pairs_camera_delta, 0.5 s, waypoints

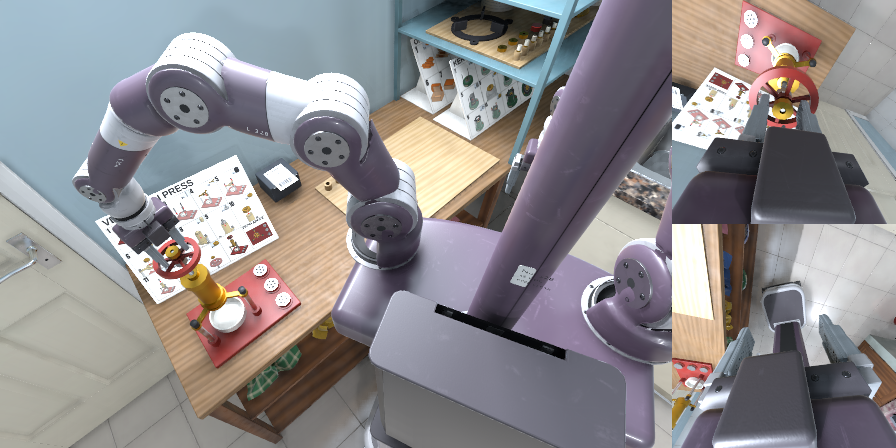R 444 -73 794, 12 60 79, 90 28 -35, 94. L -344 59 744, 13 59 80, -64 66 -39, 41. Base. Camera 948, -12 -60 -79

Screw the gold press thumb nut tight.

R: position x=+0 y=+0 z=+1 | L: position x=-1 y=+0 z=+0 rotation rx=-0.3 ry=-1.1 rz=-1.7 grip=-25
